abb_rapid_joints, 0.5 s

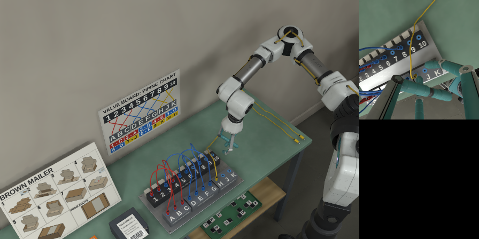R joints 107 47 -108 115 -94 77 71, 471 -140 194, 19 -2 -98, -98 4 -19, 50, tips 0 54 154, 17 9 199, -17 10 199. Torso joints 398. Base. Camera 272 938 1565, 23 -63 -74, -95 -32 -2
MoveAbsJ [106.6,46.6,-108.2,115.1,-94.0,76.5,70.8], vmax, fine, tool0;
g_MoveTo 49.7;
Set_thumb [0.0,53.8,154.4];
Set_index [17.3,9.5,199.3];
Set_middle [-17.3,10.5,199.3];
Set_torso [398.0];
Set_base [0.0,0.0,0.0];

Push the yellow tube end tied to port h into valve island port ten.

MoveAbsJ [101.2,40.3,-112.5,81.9,-77.1,94.9,11.4], vmax, fine, tool0;
g_MoveTo 49.4;
Set_thumb [0.0,53.3,154.3];
Set_index [17.1,9.4,199.2];
Set_middle [-17.0,10.4,199.3];
Set_base [-0.1,0.4,0.0];
